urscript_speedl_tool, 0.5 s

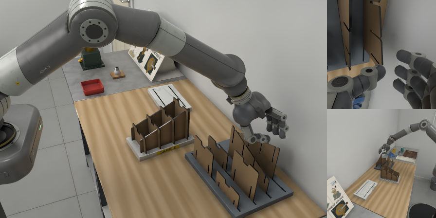R 324 643 816, 54 84 1, 75 -49 44, 16, tips 0 -5 172, 30 34 178, 0 34 178, -30 34 178. Camera 825, 0 55 84, 100 1 0

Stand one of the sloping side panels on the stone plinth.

speedl(in_tool([0.005, 0.005, 0.018, 0.01, 0.01, -0.08]), a=5)
rq_move(229)
set_thumb([0.000, 0.000, 0.000])
set_index([0.000, 0.000, 0.000])
set_middle([0.000, 0.000, 0.000])
set_ring([0.000, 0.000, 0.000])
